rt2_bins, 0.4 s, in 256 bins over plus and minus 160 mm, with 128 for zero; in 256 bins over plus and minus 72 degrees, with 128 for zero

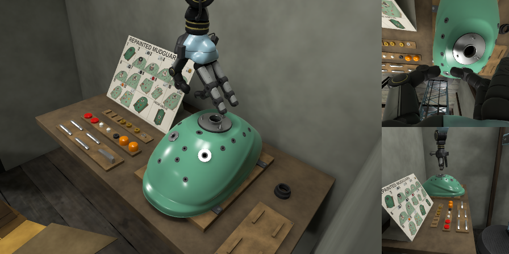R 679 -55 268, -1 -1 -100, 4 -100 1, 20, tips 0 -23 158, 30 123 159, 0 21 160, -30 125 157. Base. Camera 148 -490 626, 64 52 -57, 66 -74 7

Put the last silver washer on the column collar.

0 124 188 105 127 128 99 222 128 128 128 128 128 128 128 128 128 128 127 129 128 128 128
